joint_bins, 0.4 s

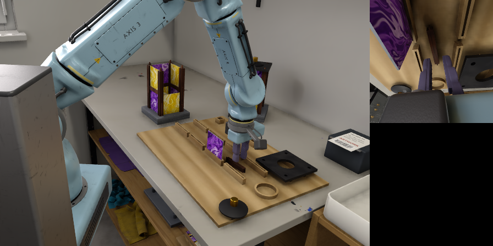R joints 69 44 8 109 -21 32 -97, 282 -437 51, 0 -1 -100, 61 -79 1, 19. Torso joints 593. Base. Camera -494 -298 504, 91 1 -42, 3 -100 3

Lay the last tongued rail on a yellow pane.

126 137 125 126 129 119 133 68 128 128 128 128
